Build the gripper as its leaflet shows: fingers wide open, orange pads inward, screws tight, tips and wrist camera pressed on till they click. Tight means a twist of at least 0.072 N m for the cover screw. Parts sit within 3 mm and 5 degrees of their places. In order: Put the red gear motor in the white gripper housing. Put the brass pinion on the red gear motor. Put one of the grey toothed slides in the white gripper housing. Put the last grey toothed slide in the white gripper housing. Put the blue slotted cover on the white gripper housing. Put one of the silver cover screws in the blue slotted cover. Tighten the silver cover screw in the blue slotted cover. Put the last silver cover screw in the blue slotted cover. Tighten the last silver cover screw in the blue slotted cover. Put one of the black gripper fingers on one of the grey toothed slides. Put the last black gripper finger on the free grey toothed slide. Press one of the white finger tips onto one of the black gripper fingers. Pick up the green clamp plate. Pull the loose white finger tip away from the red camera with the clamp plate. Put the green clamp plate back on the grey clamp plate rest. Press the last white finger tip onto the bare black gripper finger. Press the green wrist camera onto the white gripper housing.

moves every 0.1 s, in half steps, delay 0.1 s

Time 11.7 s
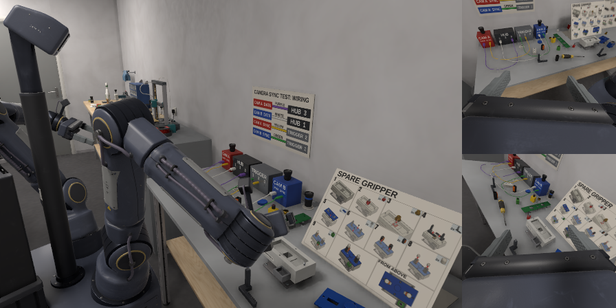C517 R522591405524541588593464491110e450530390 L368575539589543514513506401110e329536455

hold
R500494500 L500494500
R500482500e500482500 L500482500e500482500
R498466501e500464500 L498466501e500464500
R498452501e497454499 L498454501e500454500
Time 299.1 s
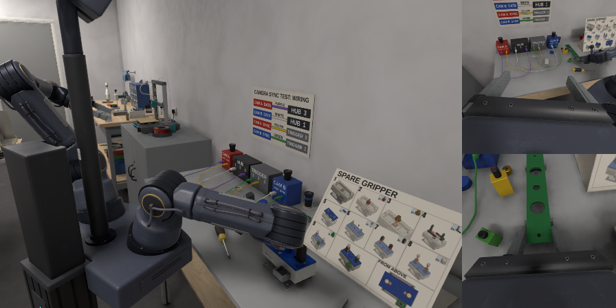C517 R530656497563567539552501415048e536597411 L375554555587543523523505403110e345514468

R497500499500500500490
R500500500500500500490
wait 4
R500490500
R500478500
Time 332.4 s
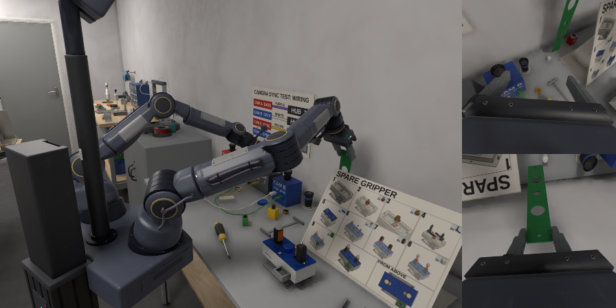C517 R609584515550582528453498588048e534557438 L550605543580560492489500401110e435541528

R419444513519526495500 L397476551500492504500e422448538
R415458513521530499500 L399478550500494504500e423456533
R418468509522532500500 L400476552501494504500
R427478504522530502500 L399478550501494504500
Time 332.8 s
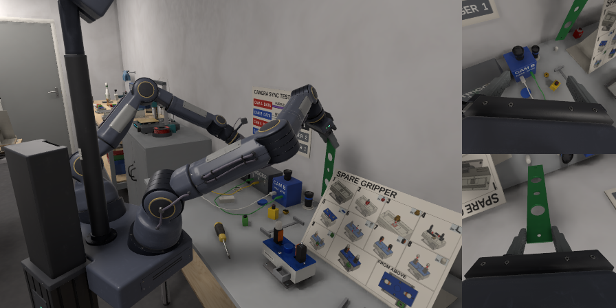C517 R593574518558576529470487594048e530548431 L530600554579562496495500400110e419529535

R437486498525530504500 L399478550500492504500
R449492494526530505500 L397476549500490504500
R459496492526528505500 L400474546500490504500
R463498488526528507500 L396472541498488507500
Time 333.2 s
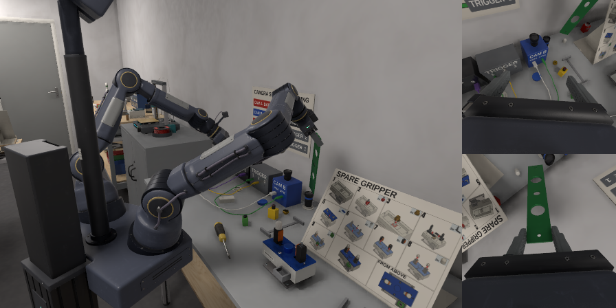C517 R581572517562573529491470595048e525542426 L509596564577564501501501400110e402520537

R465500485524528508500 L395470528498484507500
R465500485526528507500 L398464508500478511500
R463500488526526507500 L402462496499472513500
R465498485526526507500e489492481 L415472500498476511500
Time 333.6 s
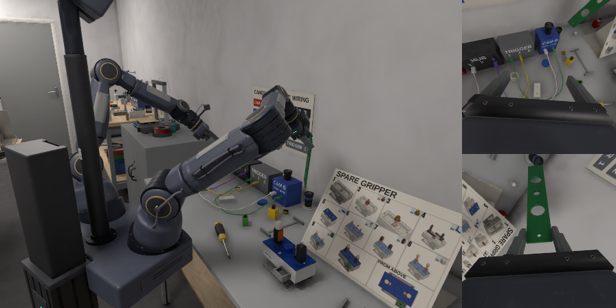C517 R574572515564571530512452587048e522539421 L488589568572568511514500401110e387512529

R463500486526526507500 L422488514498484507500
R463500488526526507500 L445506518500492504500
R464500490526526507500 L468516512499496503500
R465502487526526507500 L487512505
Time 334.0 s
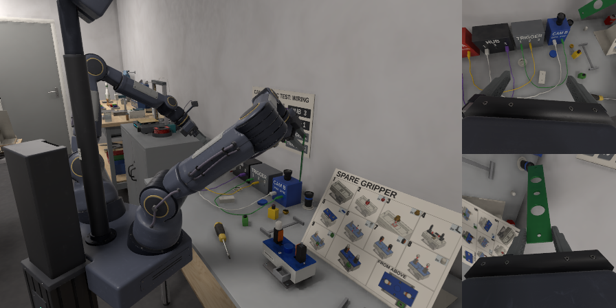C517 R567572512566569531530438573048e519536417 L474588570568572517525500403110e377508521

R465502485529526508500
R463502486529526508500
R465504487529526508500
R468510488527524509500e493500488 L497498499
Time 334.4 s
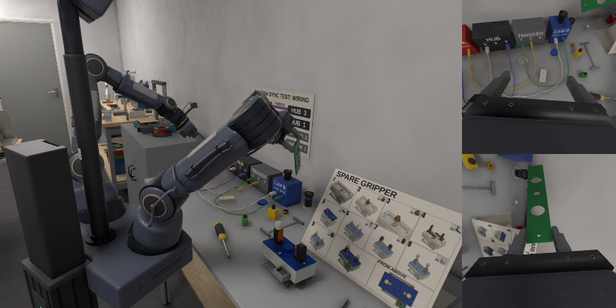C517 R560573509568566532546428551048e515533413 L473589571567572517525500403110e377508522

R472514489527524509500e497504486
R474520488529524510500
R475526490529522510500
R475530490528522511500
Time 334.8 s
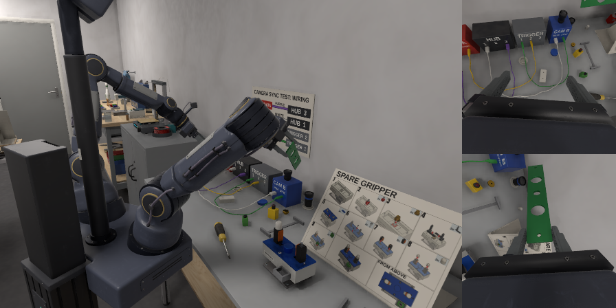C517 R555577507569564533559423527048e513533410 L473589571567572517525500403110e377508522

R476530492528522511500
R478530491528522513500
R477530489530522512500
R475530490530524512500
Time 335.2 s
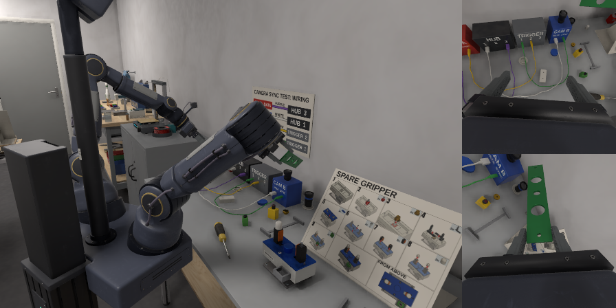C517 R551584505569564535568426501048e514535408 L473589571567572517525500403110e377508522

R477530489528524511500e515518494
R478530491528522513500e518522496
R478530491528520513500
R477528489528522513500
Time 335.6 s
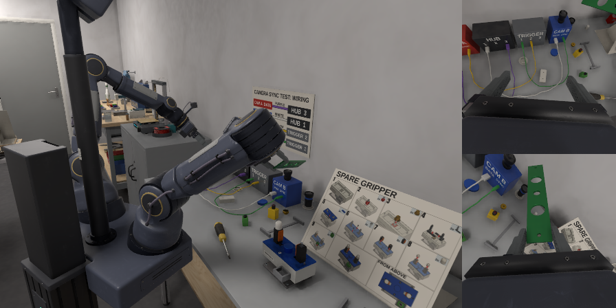C517 R546591504569562537572435475048e516538406 L473589571567572517525500403110e377508522

R477530489530522512500
R477530489530522512500
R477530489528522513500
R476530492528522513500
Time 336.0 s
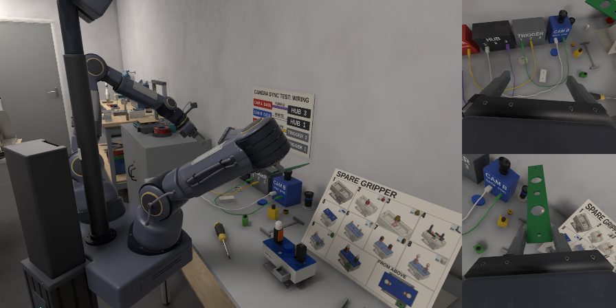C517 R542598501569561538571450451048e519542405 L473589571567572517525500403110e377508522

R476530492528522513500
R477534489528520513500
R477538489528520513500e529550502
R475554490530520512500
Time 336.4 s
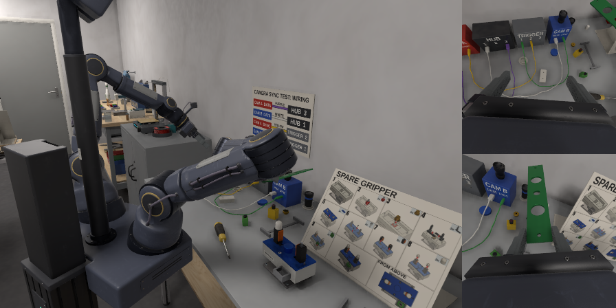C517 R538605500569560540566469432048e523549406 L473589571567572517525500403110e377508522

R473570491530520512500
R472588489528518513500
R472598489526516512500e542616521
R475596490521512509500e530620519
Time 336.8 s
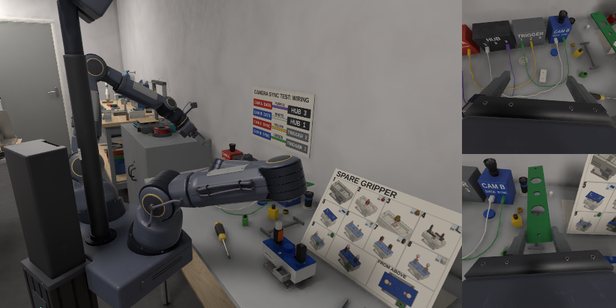C517 R533622497570558542557491418048e531564409 L473589571567572517525500403110e377508522

R478588493515510507500
R485572495510506503500
R490562497507504502500
R495548498
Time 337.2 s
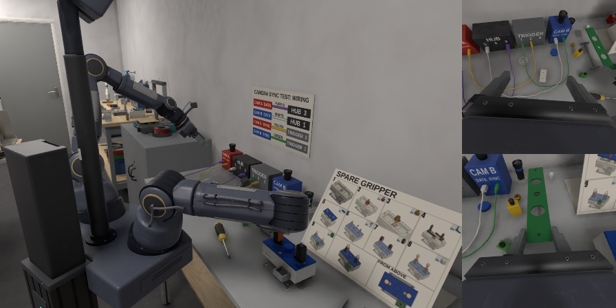C517 R529640496570557544552502415048e536587412 L473589571567572517525500403110e377508522

R497534499
R497516499
hold
hold
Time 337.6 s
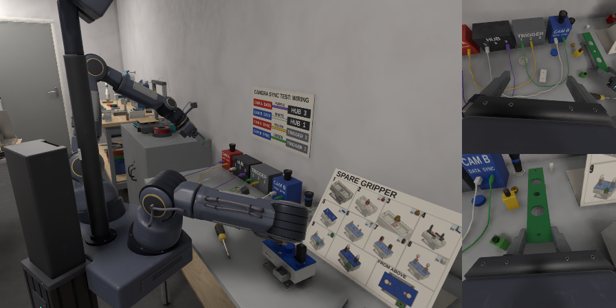C517 R529646496570557544552503414048e536594412 L473589571567572517525500403110e377508522

hold
hold
hold
R500498500 L495498498
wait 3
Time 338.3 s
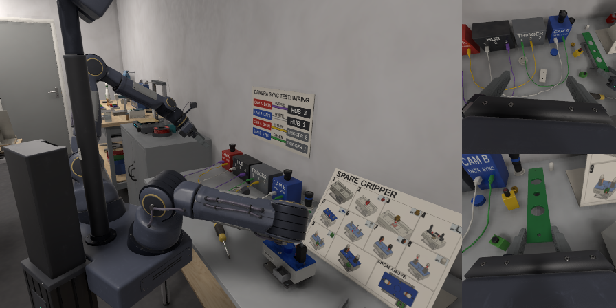C517 R529646496569557544552503414048e536594412 L473589570567572517525500403110e377508521

R498508501501500497500
R498520501
R498526501501500497500
R498524501
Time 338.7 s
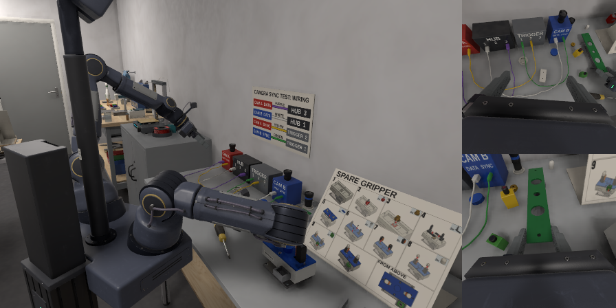C517 R529649496570557544552503414048e536596412 L473589570567572517525500403110e377508521

R496520501
R498516501499500498500
R497512499
R497506499501500497500
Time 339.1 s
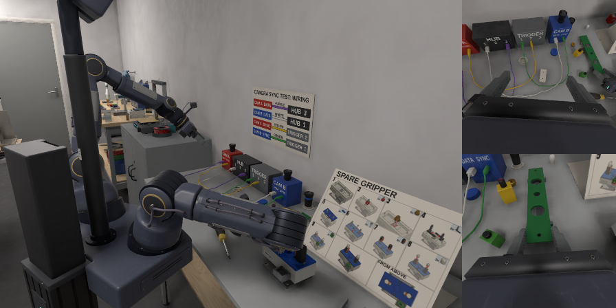C517 R529654497570556544552502414048e536600413 L473589570567572517525500403110e377508521

R497502499
R498502501
hold
hold
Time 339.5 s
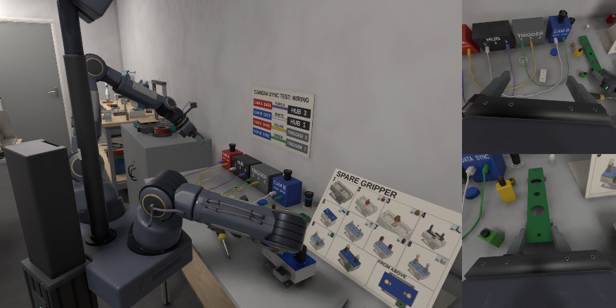C517 R529655497571555544552502414048e536602413 L473589570567572517525500403110e377508521

R497498499
hold
R497500499498500501518
hold
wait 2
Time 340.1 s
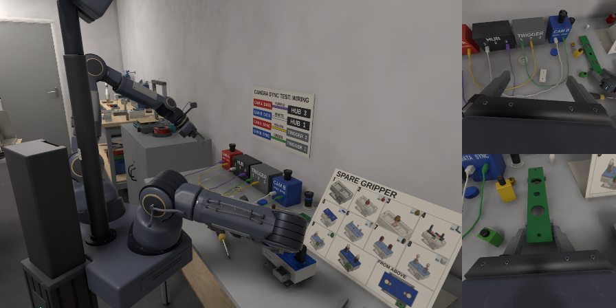C517 R529655497571556543551501414063e536602413 L473589570567572517525500403110e377508521

hold
hold
R500476500
R509458501500502500500
R534452511499508503500
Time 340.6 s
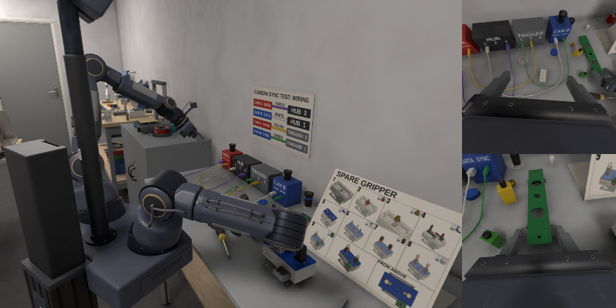C517 R530652497571556543551501414066e536600413 L473589570567572517525500403110e377508521

R562456522496514508500
R584466531495520510500
R594474535495522510500
R599480536495522510500
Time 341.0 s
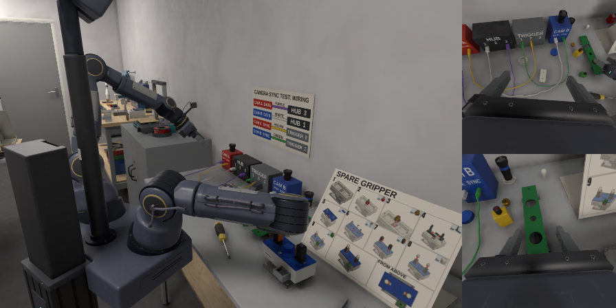C517 R544645502572561534541502409066e537590415 L473589570567572517525500403110e377508521

R599482536495522510500e509488529
R599486536498522511500
R599490536498522511500
R598496534498522511500
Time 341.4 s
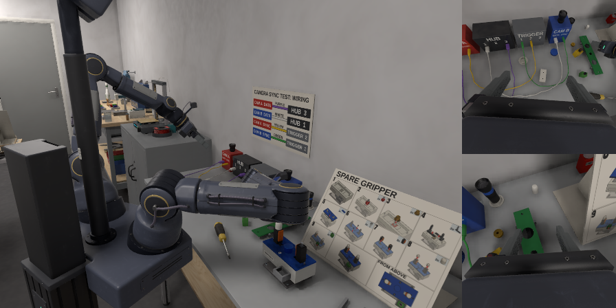C517 R565642510571568520526502403066e539587422 L473589570567572517525500403110e377508522

R599500536498522511500
R596502535498522511500
R594504535499522509500e503520571
R586506530499520509500
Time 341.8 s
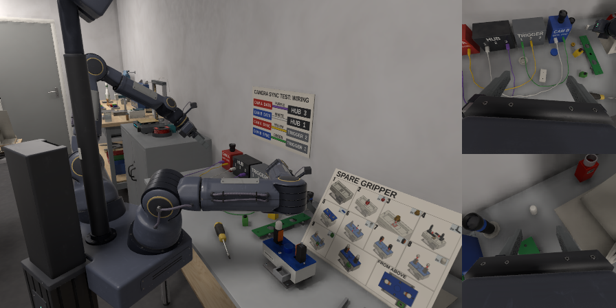C517 R586642518566574508509502400066e540587434 L473589570567572517525500403110e377508522

R571512525499516509500
R547516517500510504500
R520520508
R507514502499502498500
